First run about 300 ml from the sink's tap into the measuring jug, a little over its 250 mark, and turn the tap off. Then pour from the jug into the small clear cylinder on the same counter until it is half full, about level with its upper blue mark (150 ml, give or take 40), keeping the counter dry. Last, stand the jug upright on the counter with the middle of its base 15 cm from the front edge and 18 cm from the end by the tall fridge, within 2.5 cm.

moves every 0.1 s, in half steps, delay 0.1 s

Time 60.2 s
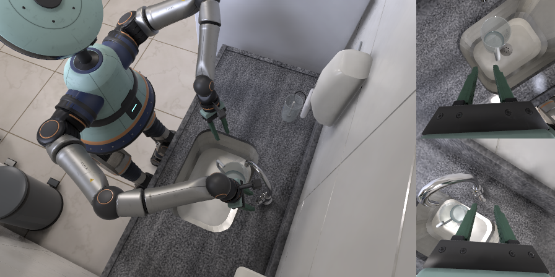C565 R524749306545589501503500400040e425695292 L503767370527591467422501438036e494680449

R418470447502514507500 L482568452e503538429
R418472449502516507500 L490572473498498499500
R420474450501516509500 L496560486
R429478455499512508500 L499542491
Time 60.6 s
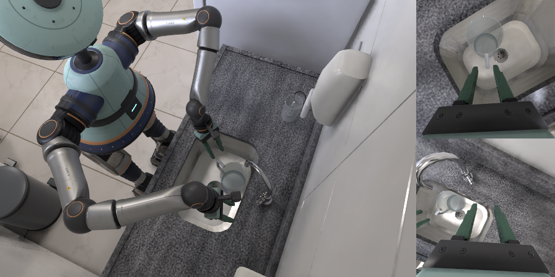C565 R506743295541591497491500400040e410691284 L500781360529590468425500434036e495689437

R446484465500508506500 L499520497
R461488477501506504500 L500506500
R480494489501504503500
hold
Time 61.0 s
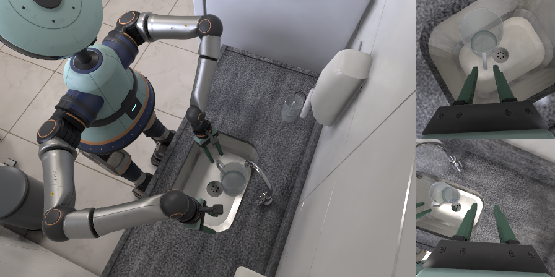C565 R496739288537593494485500401040e403691281 L500785359529590467425500434036e496691436

R500500500
hold
L500502500
L503514499
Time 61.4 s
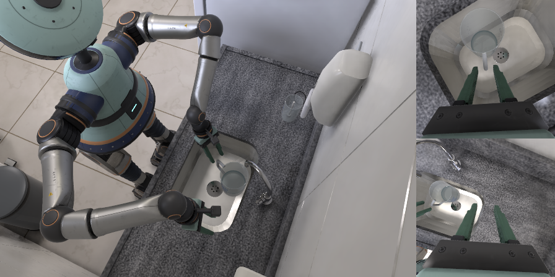C565 R495739288537593494485500401040e403691281 L500785360529590467425500434036e496691436

L506532496500498500500
L509552491
L512568489e507566492
L512574489
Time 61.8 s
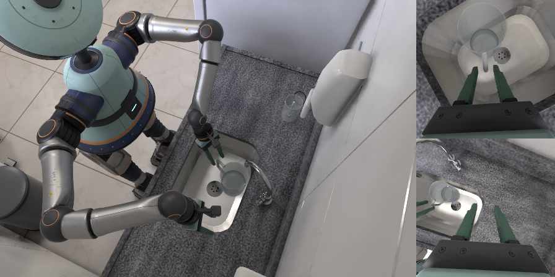C565 R496739288537593494485500401040e403691282 L501794358529590468425500434036e497700434

L514570490e503568492
L511556491e500564500
L509544492
L509534492
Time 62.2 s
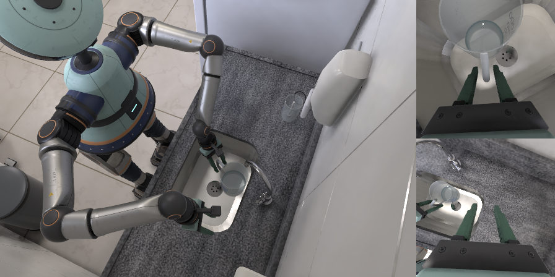C565 R496739288537593494485500401040e403690281 L504807356529590468425500434036e497713432

L503526491
L502514494
hold
hold
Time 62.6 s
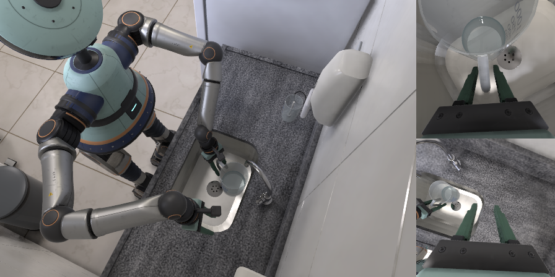C565 R496739288537593494485500401040e403690281 L505812355529590468425500434036e496716431

hold
L500500500500500500464
hold
hold
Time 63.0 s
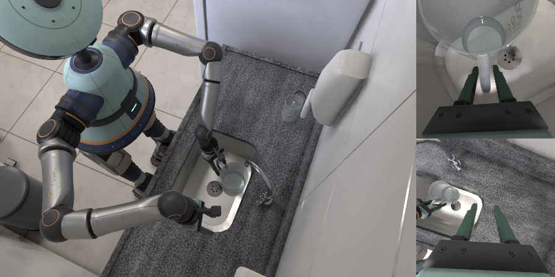C565 R496739288537593494485500401040e403690281 L505812355529590468425500434025e496716431

hold
hold
hold
hold
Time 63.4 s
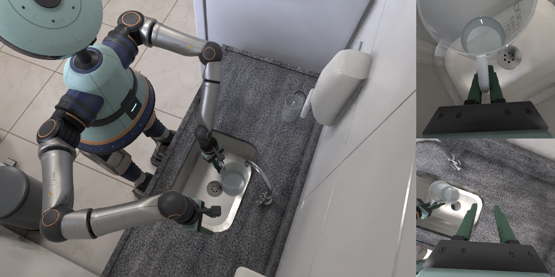C565 R496739288537593494485500401040e403690281 L505812355529590467425500434012e496716431

hold
L502484501
L497464501
L488442498
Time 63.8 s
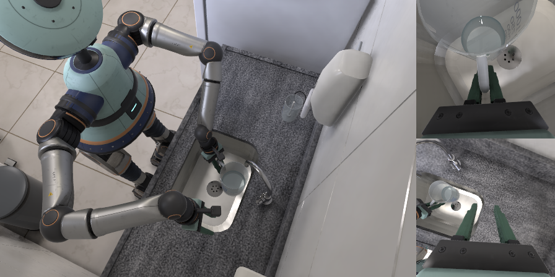C565 R496739288537593494485500401040e403690281 L505811355528591468425500434012e496714432

L473436497
Re500502500 L465428497e501452503
L460426495e499450502
L461422497e496450499
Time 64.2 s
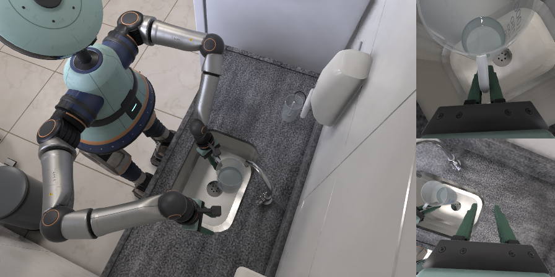C565 R496739288537593494485500401040e403691281 L499797355529590468425500433012e497705433

L466420499e496448505
L478414501e496446511
L484410503e496444520
L491410503e494448519
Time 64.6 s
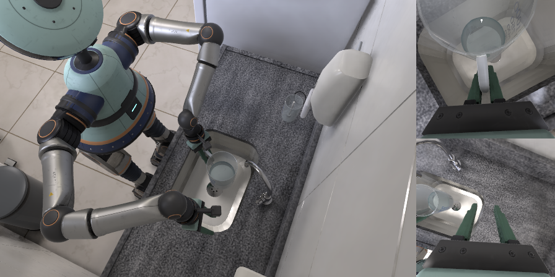C565 R496739288537593494485500401040e403691281 L492779355528590468425500434012e496693435

L495418503e493452521
L498434499
L500456500
L501476498
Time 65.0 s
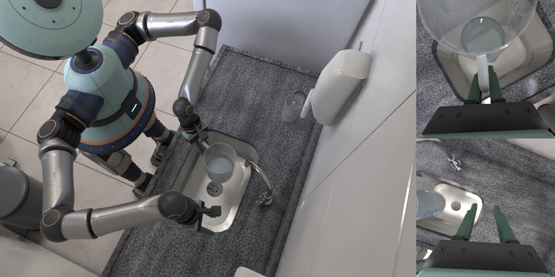C565 R496739288537593494485500401040e403691281 L491764355528591468425500434012e495685438

L501490498
hold
hold
L507494511495494503500
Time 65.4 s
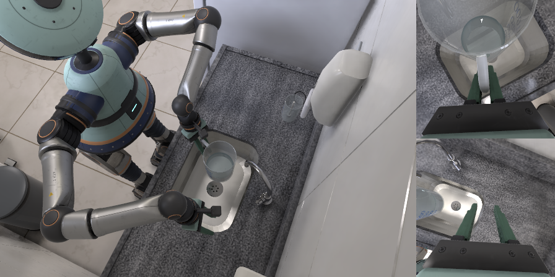C565 R496739288537593494485500401040e403691281 L491762355528590468425500434012e494685438

L515490524495490509500
L523484539492486516500
L530478548491482520500
L538472551491480522500
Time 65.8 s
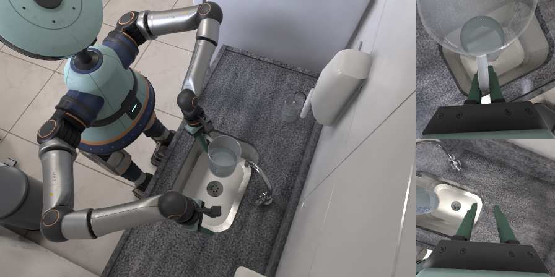C565 R496739288537593494485500401040e403691281 L495760362522592467431491428012e497686450

L541470547490480524500
L544472544489482526500
L549472542487484525500
L550474540486484523500
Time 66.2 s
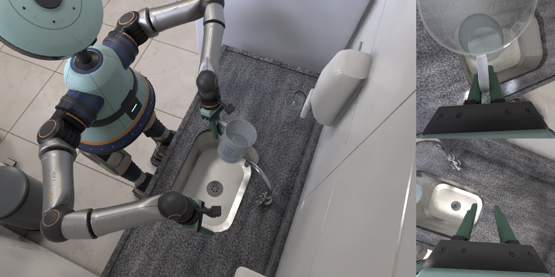C565 R496739288537593494485500401040e403691281 L504754372508592463446473420012e497690467

L548476539486484523500
L547478535486488523500
L551478532484488522500
L553478530485490520500
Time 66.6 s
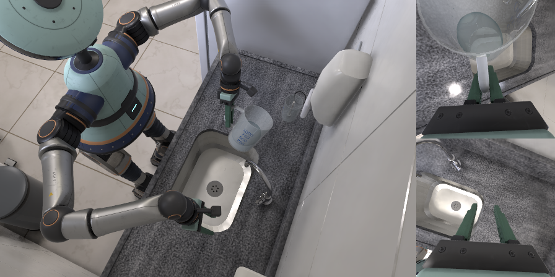C565 R496739288537593494485500401040e403691281 L514750380495589454461456419012e496696477

L553478530485490520500
L553478530484490522500
L551478530485490520500
L544480525487492515500
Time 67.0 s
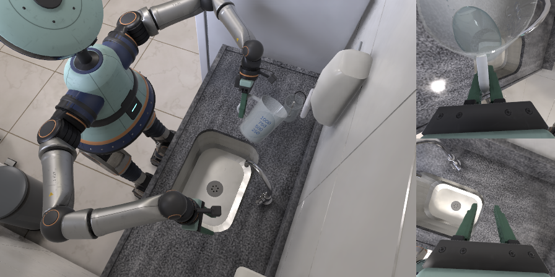C565 R496739288537593494485500401040e403691281 L525746387484581443476441423012e496701481

L532486519491494509500
L516492509
L505498504498500499500
hold
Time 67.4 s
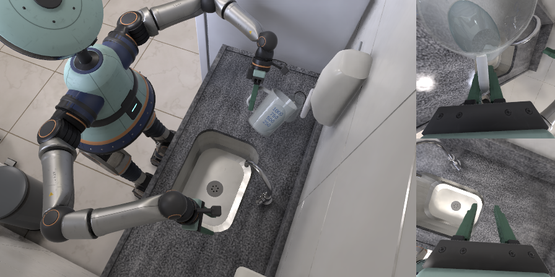C565 R496739288537593494485500401040e403691281 L531744391480577439483436425012e496702481

hold
hold
hold
hold
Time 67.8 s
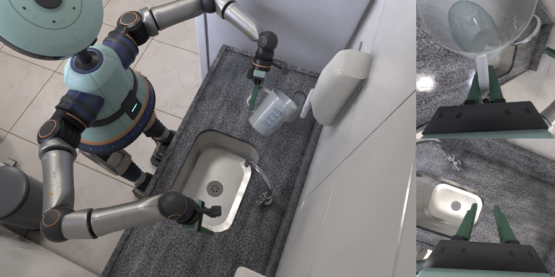C565 R496739288537593494485500401040e403691281 L531744391480577439483436425012e496702481

L501496498
hold
L500496500
hold
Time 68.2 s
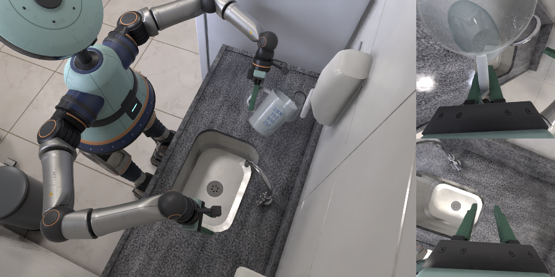C565 R496739288537593494485500401040e403691281 L531744391480577439483436425012e496702481

hold
L505492504494500504500
L510488508488500511500
L512486508487500515500
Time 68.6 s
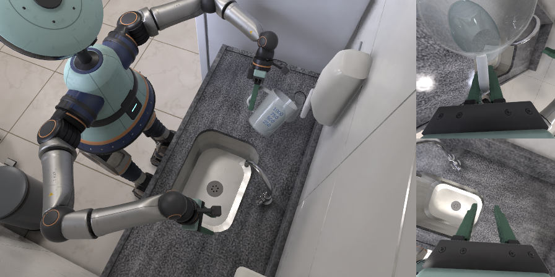C565 R496739288537593494485500401040e403691281 L532743391478574437485434427012e496703480

L511486510489500515500
L512482508487500513500
L514484509487498513500
L510488508489498515500
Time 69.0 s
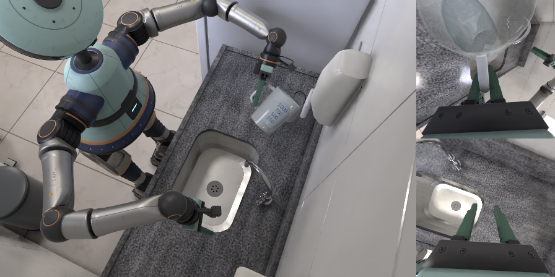C565 R496739288537593494485500401040e403691281 L534740393470565431493426433012e497706479

L507490504489500513500
L504492501491500508500
L502490501492500504500
L501490503495500503500
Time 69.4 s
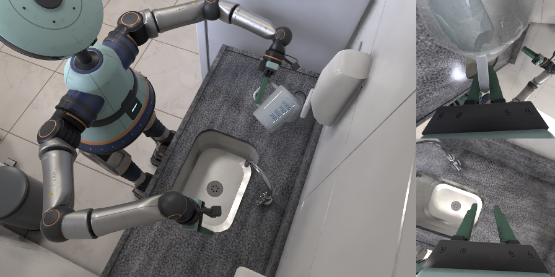C565 R496739288537593494485500401040e403691281 L536739394464558426500421438012e497708477

L500492500497500503500
L500494500497500503500
L502494501495500503500
L502494501495500503500
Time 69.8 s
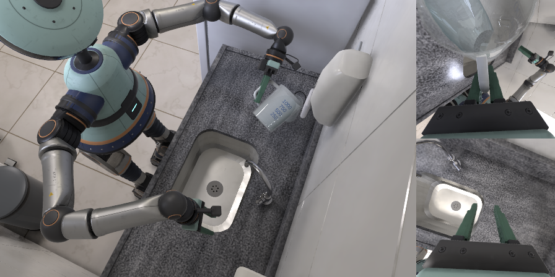C565 R496739288537593494485500401040e403691281 L536738394462555425503420440012e498708476

L502494501495500503500
L502492501497500503500
L501492503497500503500
L502492501495500503500
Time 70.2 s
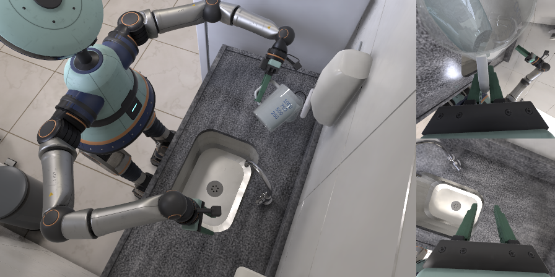C565 R496739288537593494485500401040e403691281 L536737394460552424506419442012e498709475

L501494503495500503500
L501494503
L501494503497500503500
L502494501495500503500
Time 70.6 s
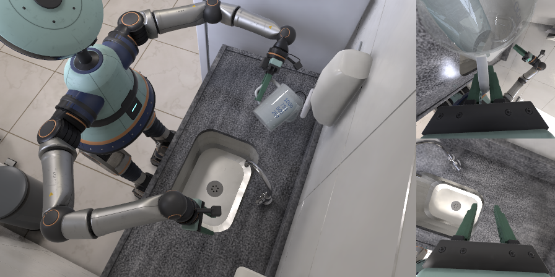C565 R496739288537593494485500401040e403691281 L536736395459549423508418444012e498709474

L502496501495500503500
L501494503497500503500
L501494503497500503500
hold
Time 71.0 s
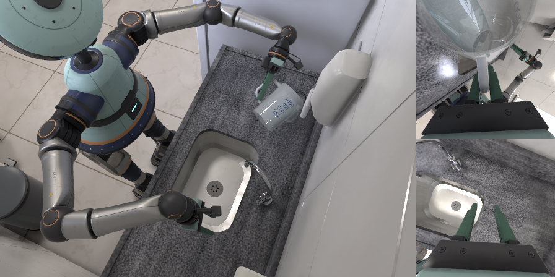C565 R496739288537593494485500401040e403691281 L537735395457546422511417446012e498710473

hold
hold
hold
hold
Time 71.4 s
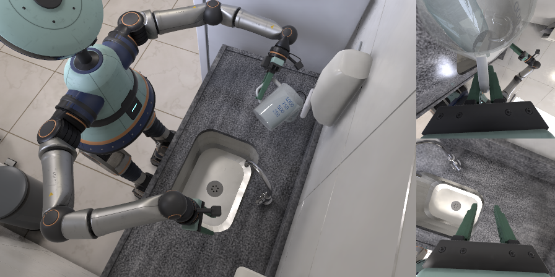C565 R496739288537593494485500401040e403691281 L537735395457545422511417446012e498710473

hold
hold
hold
L498504499503500492500
